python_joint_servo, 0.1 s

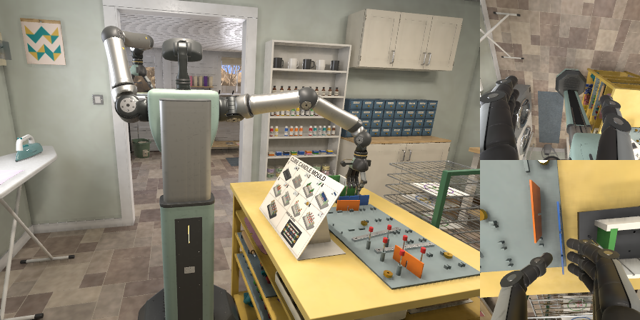R joints 63 126 -121 57 -50 39 33, -154 -818 954, -2 -1 -100, 100 -2 -2, 22, tips 0 -21 145, 23 19 146, 0 19 146, -23 19 146. L joints 159 14 -146 82 -83 67 -144, 509 229 1362, 0 0 -100, 0 -100 0, 126, tips 0 76 145, 23 -74 147, 0 -74 147, -23 -74 147. Torso joints 785. Base. Camera -1301 58 1432, 94 -23 -26, -23 -97 3
right.servo_j([1.103, 2.195, -2.106, 0.993, -0.865, 0.676, 0.574])
right.gripper.move(0.022)
right.move_thumb(0.000, -0.021, 0.145)
right.move_index(0.023, 0.019, 0.146)
right.move_middle(0.000, 0.019, 0.146)
right.move_ring(-0.023, 0.019, 0.146)
left.servo_j([2.776, 0.251, -2.546, 1.437, -1.456, 1.165, -2.506])
left.gripper.move(0.126)
left.move_thumb(0.000, 0.076, 0.145)
left.move_index(0.023, -0.074, 0.147)
left.move_middle(0.000, -0.074, 0.147)
left.move_ring(-0.023, -0.074, 0.147)
torso.move(0.785)
base.move(0.000, 0.000, 0.000)

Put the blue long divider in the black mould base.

right.servo_j([1.121, 2.190, -2.123, 0.986, -0.859, 0.676, 0.574])
right.gripper.move(0.023)
left.servo_j([2.777, 0.250, -2.546, 1.437, -1.457, 1.166, -2.506])
